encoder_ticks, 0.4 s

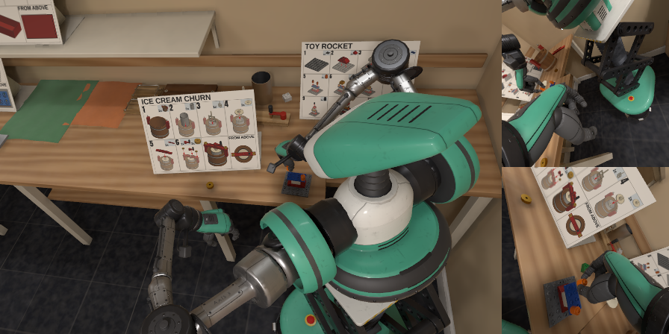R joints 121 19 -115 124 64 -79 107, 410 2 98, -3 -12 -99, 100 2 -4, 3, tips 15 35 124, 16 60 125, 7 45 63, -10 43 56, -22 42 51. L joints 60 110 -61 129 133 -74 -94, 275 317 121, 0 0 -100, 26 97 0, 29, tips 15 -16 124, 15 -77 125, 6 -43 74, -10 -40 66, -22 -39 59. Torso joints 205. Base. Camera -219 371 1076, 57 -21 -79, -49 -86 -12
3430,2264,743,3459,2775,1149,3260,3,15,35,124,16,60,125,7,45,63,-10,43,56,-22,42,51,2726,3300,1356,3516,3559,1209,978,29,15,-16,124,15,-77,125,6,-43,74,-10,-40,66,-22,-39,59,205,0,0,2048

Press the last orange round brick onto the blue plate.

3404,2231,735,3464,2753,1137,3303,0,17,48,120,18,48,121,7,45,63,-10,43,55,-21,42,51,2727,3302,1357,3517,3561,1208,977,30,15,-16,124,15,-77,125,6,-44,73,-10,-40,66,-21,-39,59,205,0,0,2048
